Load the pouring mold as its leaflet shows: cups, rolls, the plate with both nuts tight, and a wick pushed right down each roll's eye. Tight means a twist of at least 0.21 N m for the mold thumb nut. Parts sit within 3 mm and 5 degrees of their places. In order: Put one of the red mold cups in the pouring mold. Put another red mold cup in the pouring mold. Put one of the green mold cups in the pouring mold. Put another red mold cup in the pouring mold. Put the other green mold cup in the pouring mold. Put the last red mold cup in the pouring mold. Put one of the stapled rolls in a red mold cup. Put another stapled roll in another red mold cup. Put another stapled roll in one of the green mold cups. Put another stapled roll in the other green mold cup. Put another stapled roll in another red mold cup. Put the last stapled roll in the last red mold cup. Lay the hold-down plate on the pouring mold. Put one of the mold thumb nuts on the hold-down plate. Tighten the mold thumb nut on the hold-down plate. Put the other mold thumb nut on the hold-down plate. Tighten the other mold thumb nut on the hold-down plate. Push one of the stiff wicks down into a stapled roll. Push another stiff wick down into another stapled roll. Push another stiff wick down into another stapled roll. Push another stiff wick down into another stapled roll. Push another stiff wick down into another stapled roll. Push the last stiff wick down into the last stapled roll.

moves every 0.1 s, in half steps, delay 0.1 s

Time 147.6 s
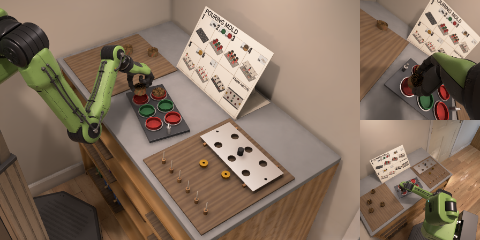C543 R459754568500600499585500553041t515516625i523572626m507572626r490543556e419737492

R498538500502496500500
R498528502502496500500
R500524500
R500522500500498500500t501511499i500495499m500494499
R500514500500498500500t500504500i500498500m500498500
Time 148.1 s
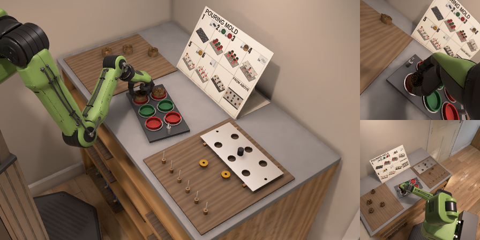C543 R459763568500600500583500556041t515516625i523572626m507572626r490543556e416738488

Rt500499500i500501500m500501500
Rt500498500i500503500m500503500
Rt500497500i500504500m500504500
Rt500497500i500505500m500505500
Rt500493500i500510500m500512500r500498504
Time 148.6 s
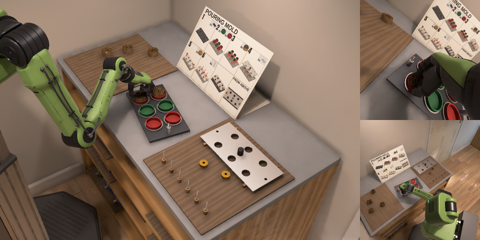C543 R459764568500600500582500557047t515513625i524575626m506574625r490543556e415738487

Rt500495500i500508500m500513500r500499505
Rt500498500m500509500r500500507
Rt500502500m500501500r500499506
Rm500497500r500499505
hold
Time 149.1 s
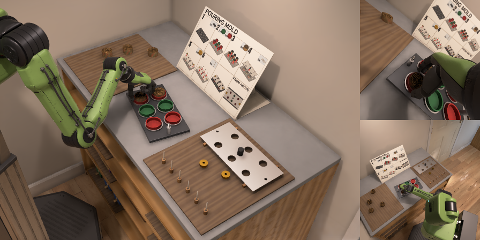C543 R459764568500600500582500557060t515509625i524584626m506586625r490541564e415738487

Rr500499502
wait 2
R500472500500504500500
R498444502500506500500
R494428515500502500500
R487428532500494500500t500497500i500503500m500503500
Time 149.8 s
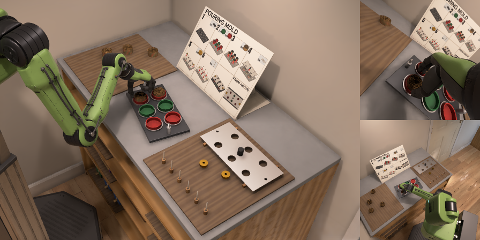C543 R459758568500600500584500555058t515510625i524584626m506584625r490540566e417738489

R476450557500478500500
R464476578498466500500
R460492591500460500500
R460498593500460500500
R460500593500462500500
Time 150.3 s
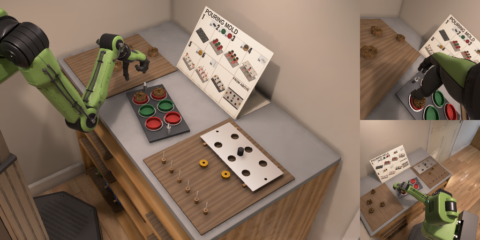C543 R452747584500600500570500572064t515507625i524586626m506586625r490540566e413739509

R458500593502464500500
R458500591502466500500
R460500589500470500500
R464500574500476500500
R472500555502482500500
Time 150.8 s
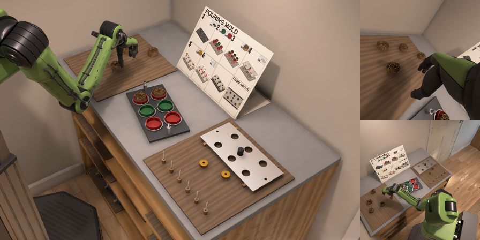C543 R442747608500600499543500590064t515507625i524586626m506586625r490540566e404735530

R485500530502490500500
hold
hold
hold
R498500500 B500500505
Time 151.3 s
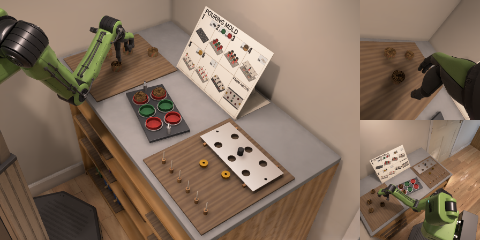C543 R438747616500600500535500594064t515507625i524586626m506586625r490540566e402732535

B500500518
B500500532
R498500502 B500500535
B500500525
hold
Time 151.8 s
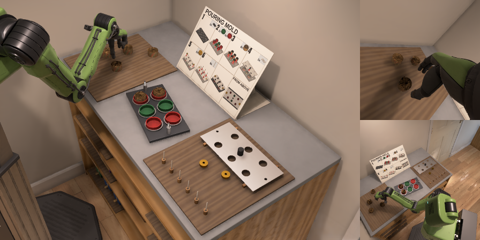C543 R429747623500600500528500596064t515507625i524586626m506586625r490540566e399732540

R504500496
hold
R500500500
hold
hold
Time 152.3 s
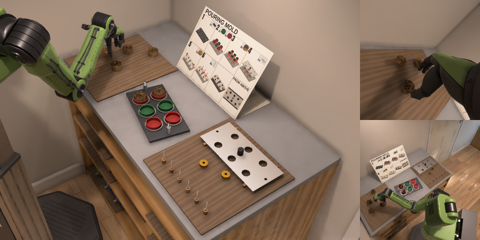C543 R427747624500600500527500596064t515507625i524586626m506586625r490540566e398732541

hold
hold
R500526500
R500552502500502500500
R502562500
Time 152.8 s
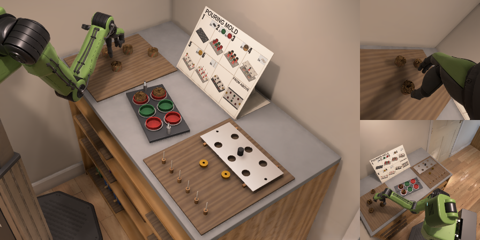C543 R427749624500600500527500596064t515507625i524586626m506586625r490540566e398733540

R502550500500502500500
R500530500
R500510500
hold
R500500500
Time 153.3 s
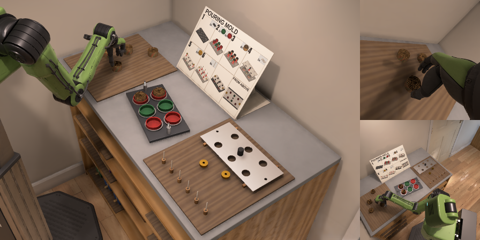C543 R428760624500600500528500596064t515507625i524586626m506586625r490540566e397735537

hold
hold
R500524500
R500544500t500503500i500497500m500496500
R500534498500502500500m500495500
R500512500t500503500i500497500m500495500
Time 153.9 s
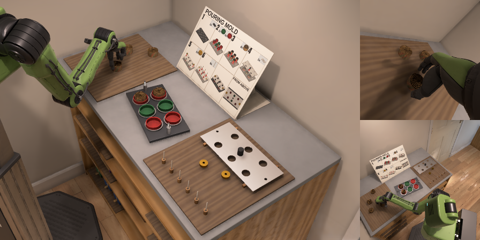C543 R427766624500600500528500596061t515508625i524585626m506585625r490540566e397735535

Rt500503500i500496500m500495500
Rt500503500m500495500
R500498500t500503500i500496500m500495500
Rt500504500i500495500m500495500
Ri500494500m500495500
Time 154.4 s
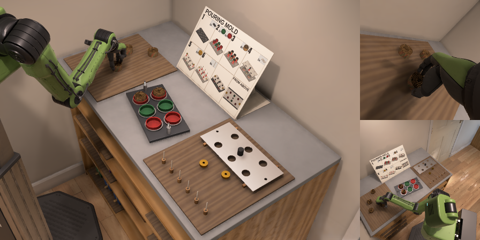C543 R428766624500600500529500596050t515513625i524580626m506577625r490540566e397735535

Rt500504500i500494500m500495500
Rt499505500i500494500m500495500
Rt499500500i500493500m500501500
Ri500493500m500501500
Rt501508499i500497499m500496499r500500499
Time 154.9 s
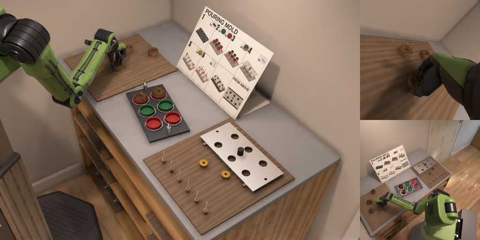C543 R428766624500600500529500596043t515514625i524572626m506573626r490540566e397735535

Rt502516497i499495498m500492498r500500497
Rt502522496i499493498m500491497
R500496500t501514498i499494499m500494498r500500497
R500468500r500500497
R502438500
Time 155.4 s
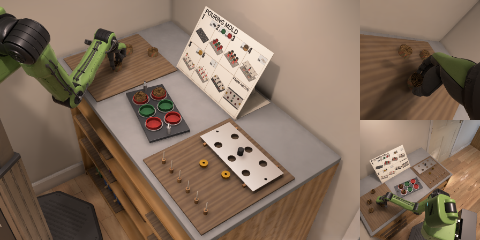C543 R428765624500600500529500596041t515516624i524572626m507572625r490540563e397735535

R509420491500502500500i499493498r500500497
R522420477500508500500
R545442455500522500500t501514498m499493498r500501497
R565474434498534500500t501516498i499492499m499492498r500501497
R576494423498540500500t501517497i499491498
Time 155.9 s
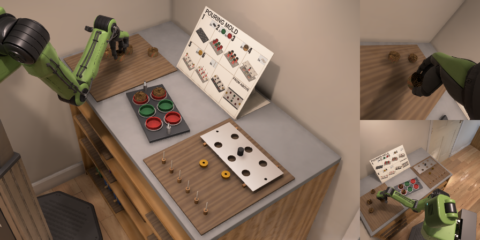C543 R435748617500600500539500592041t515516624i524572625m506572625r490541559e402734536

R578498421500542500500t501518497m500491497r500501498
R578500421500544500500
R578500421500546500500t501516498i499493499m500493498r500502499
R580500421498548500500t501518497i498492498m500492498
R580500421498550500500i498491498
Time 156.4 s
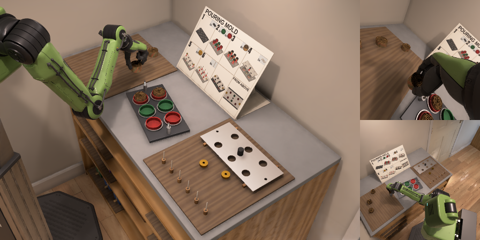C543 R455747597500600501572500569040t515516625i524571625m506572625r490542556e417736520

R576500425500550500500
R571498430500550500500t501516498i499492499m500493498
R561498437498544500500t501517497m500492498
R549498450498536498500t501513498i499494499m500494498
R529498471500522500500t501514498i499493498
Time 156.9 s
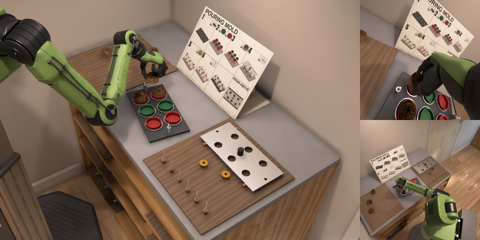C543 R473747579500600500595500532040t515516625i524572626m506572625r490543556e432731506

Rm500493498
hold
hold
B500500495
B500500481
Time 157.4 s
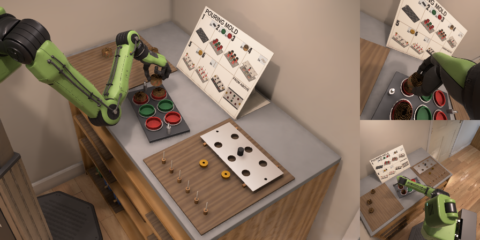C543 R475747576500600500597500525041t515516625i523572625m506572625r490543556e435729504

R500500498500500500500 B500500464
B500500454
B500500457
R500500500 B500500471
hold
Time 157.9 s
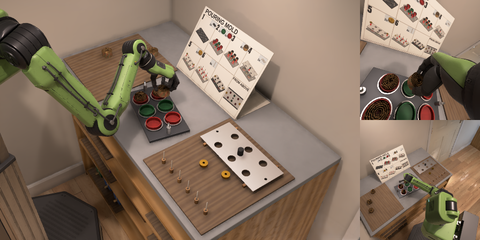C543 R484747558500600500599500513041t515516625i523572625m506572625r490543556e435729493

R498500504
hold
hold
Rt500514498
hold
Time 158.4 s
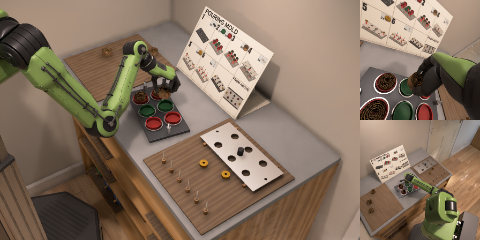C543 R484747557500600500599500512041t515516625i523572625m506572625r490543556e434729491

hold
hold
hold
hold
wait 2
R500524502500496500500
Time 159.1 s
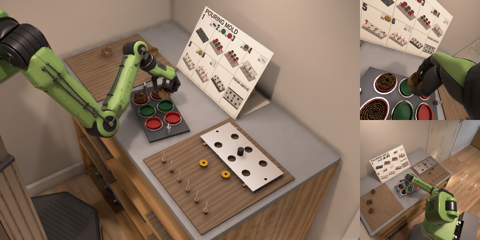C543 R484747557500600500599500512041t515516625i523572625m506572625r490543556e434729491

R502548502500490500500
R500556502500488500500
R500548500500490500500
R500536500500492500500
R500528500
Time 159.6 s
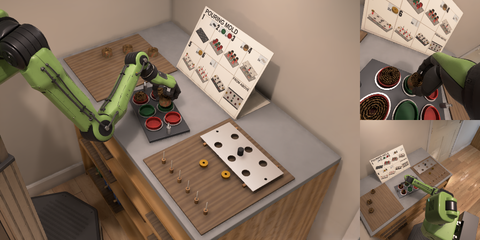C543 R485759558500600500598500520041t515516625i523571625m506572625r490543556e431731488

R500524500502496500500
R500522500500496500500t500510498i500495499m500495498
R500514500500496500500t500504500i500498500m500498500
Rt500499500i500501500m500501500
Rt500498500i500503500m500502500
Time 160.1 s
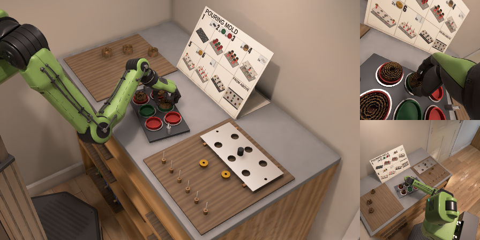C543 R485764558500600500597500523042t515515625i524571625m506572625r490543556e429732487

Rt500498500i500504500m500504500
R500500500t500496500i500505500m500505500
Rt500494500i500511500m500511500r500498504
Rt500497500i500508500m500511500r500499505
Rm500507500r500499506
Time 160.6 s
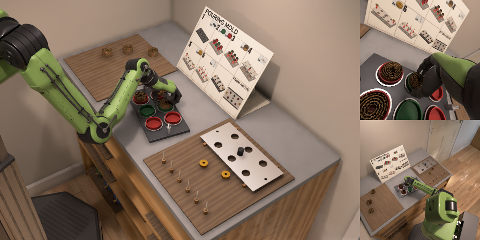C543 R485764558500600500597500523056t515509625i524581625m506581625r490542558e429732486

Rt500501500m500501500r500499506
Rm500498500
Rr500499503
hold
Rr500500501
hold
R500496500500502500500
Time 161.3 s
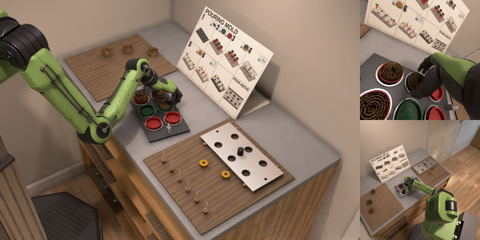C543 R485764558500600500597500523058t515510625i524583625m506584625r490540565e429732486

R500472500500506500500
R500446504500508500500
R500428518
R500428536500498500500t500497500i500503500m500503500
R501452564500482500500
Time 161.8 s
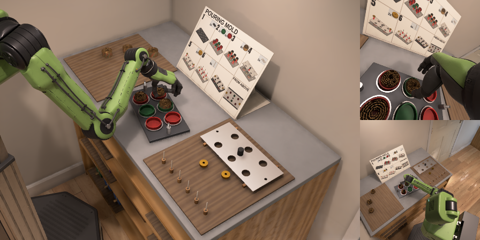C543 R485754559500600500598500519058t515510625i524583625m506584625r490540566e432731490

R502478588500468500500t500498500
R501494599500464500500
R501498602500464500500
R501500602500466500500
R501500602500468500500
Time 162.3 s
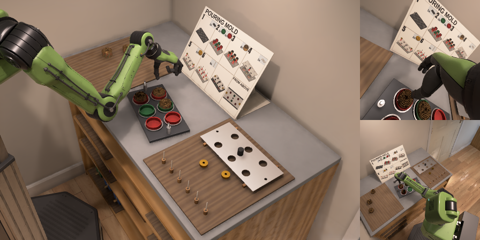C543 R485747584500600500589501546064t515508625i524586625m506586625r490540566e431729511

R501500602502470500500
R501500599502474498500
R499500583502480500500
R499500561502486500500
R500500532502492500500
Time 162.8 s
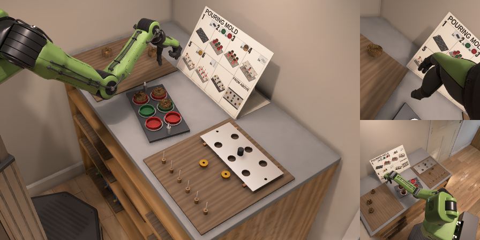C543 R485747608499600499576501566064t515508625i524586625m506586625r490540566e430722532

R499500510
hold
hold
B500500501
B500500511
